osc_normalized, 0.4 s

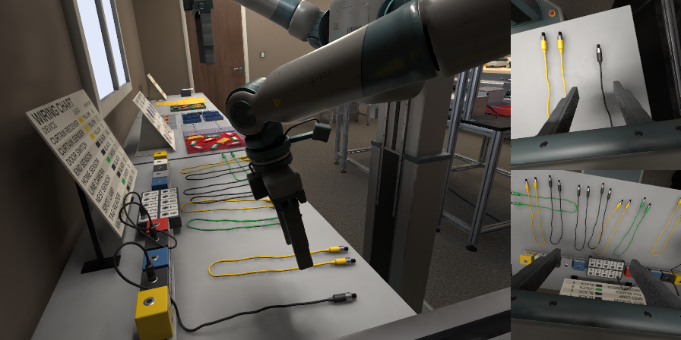R 517 -80 431, 0 0 -100, 0 100 0, 128. L 450 415 119, -22 4 -97, 8 100 2, 64. Base. Camera 624 841 447, -22 -90 -36, -96 26 -6

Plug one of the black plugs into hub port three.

[0.000, 0.000, 0.000, 0.000, 0.000, 0.000, -1.00, -0.290, 0.112, -0.266, 0.015, 0.458, -0.031, 0.00, 0.000, 0.000, 0.000]
